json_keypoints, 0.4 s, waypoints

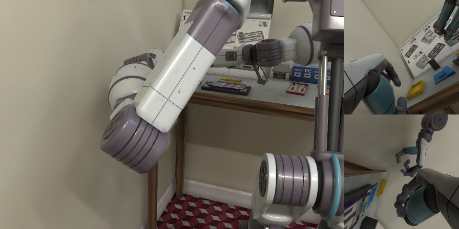R 530 293 933, 87 41 -28, -41 91 7, 0, tips 23 54 151, 34 64 154, 8 61 152. L 471 499 879, 68 7 -73, -73 4 -68, 15, tips 24 -33 133, 26 -83 135, 8 -54 93. Base. Camera -870 237 1254, 92 13 -37, 16 -99 3
{"right": {"points": [425.7, 243.7, 967.1, 533.9, 283.5, 932.5, 525.8, 301.8, 933.8], "thumb": [22.6, 53.9, 150.5], "index": [33.6, 64.3, 153.8], "middle": [8.3, 61.0, 151.6]}, "left": {"points": [388.9, 490.3, 966.6, 457.9, 499.3, 867.3, 483.7, 498.1, 891.3], "thumb": [24.3, -33.1, 133.4], "index": [25.7, -83.3, 134.8], "middle": [8.5, -54.2, 93.1]}, "base": [0.0, 0.0, 0.000]}

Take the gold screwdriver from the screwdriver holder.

{"right": {"points": [415.4, 275.3, 967.3, 530.3, 284.6, 932.3, 527.4, 304.3, 933.7], "thumb": [23.7, 68.4, 144.6], "index": [31.0, 54.4, 149.7], "middle": [7.5, 56.4, 148.6]}, "left": {"points": [388.8, 490.5, 967.1, 457.8, 499.5, 867.7, 483.7, 498.2, 891.8], "thumb": [24.2, -33.1, 133.4], "index": [25.4, -83.5, 135.1], "middle": [8.6, -54.3, 93.6]}}
